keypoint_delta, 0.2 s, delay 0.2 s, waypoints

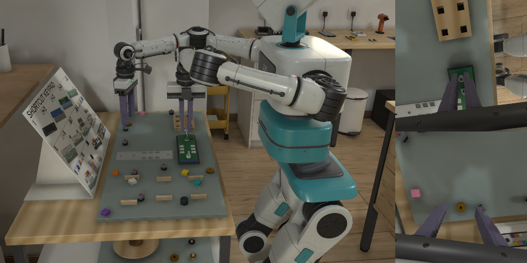R -260 608 1432, 0 100 1, -18 0 -98, 66. L -35 587 1298, 0 100 0, 100 0 8, 13. Base. Camera 653, 0 42 91, 100 -1 0

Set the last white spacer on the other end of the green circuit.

L499502501496499500505499500
